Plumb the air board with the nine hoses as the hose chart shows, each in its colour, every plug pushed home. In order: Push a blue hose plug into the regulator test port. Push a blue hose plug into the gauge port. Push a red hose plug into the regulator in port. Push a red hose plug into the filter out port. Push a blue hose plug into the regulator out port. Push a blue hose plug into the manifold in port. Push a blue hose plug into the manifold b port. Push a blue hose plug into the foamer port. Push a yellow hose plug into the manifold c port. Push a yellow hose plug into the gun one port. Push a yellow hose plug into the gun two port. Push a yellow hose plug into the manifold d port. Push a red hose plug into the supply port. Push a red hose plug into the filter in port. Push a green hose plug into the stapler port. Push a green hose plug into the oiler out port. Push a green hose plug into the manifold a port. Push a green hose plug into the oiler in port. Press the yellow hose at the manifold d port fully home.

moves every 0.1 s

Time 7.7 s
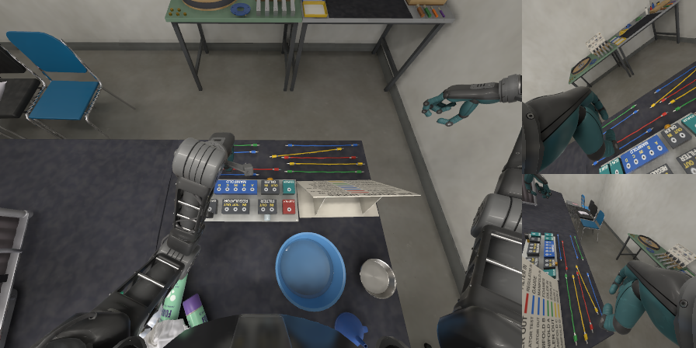C569 R637613344487598486427500568011t517528607i518565608m506543575r490540566e623585260 L478618310500600500501500400011t518472606i518435607m506457575r490459566e441639242 E500569

B503500523
B503500532
B505500540
B506500547
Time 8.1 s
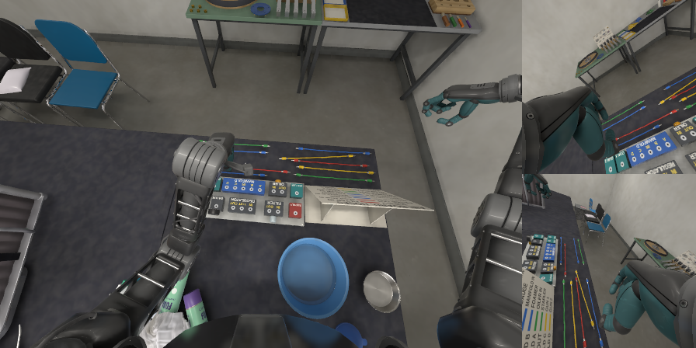C568 R636614345487598486426500568011t517528607i518565608m506543575r490540566e623586259 L477618310500600500501500400011t518472606i518435607m506457575r490459566e441639243 E500569

B507499555
B508499562
B509498568
B510498573
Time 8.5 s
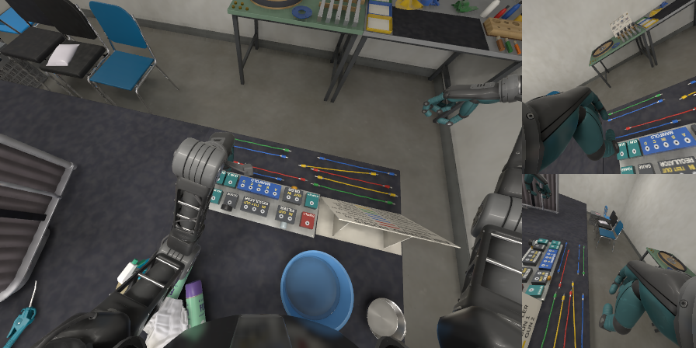C569 R633615344487598486426500567011t517528607i518565608m506543575r490540566e621587257 L474619309500600500502500400011t518472606i518435607m506457575r490459566e439641241 E500569

B510497578
B511497582
B511496585
B511495587
